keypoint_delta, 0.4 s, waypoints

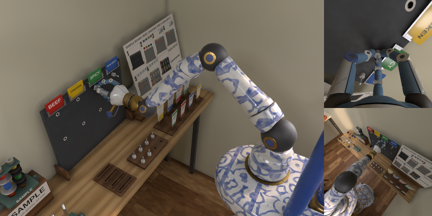R -269 767 1026, -84 0 55, 0 -100 0, 11, tips 0 -15 146, 12 7 146, -10 7 145. Base. Camera 1088, 0 65 76, 100 0 0

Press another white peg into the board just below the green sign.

R493500506499489497499511497t502514493i485490491m516489489 B500500500
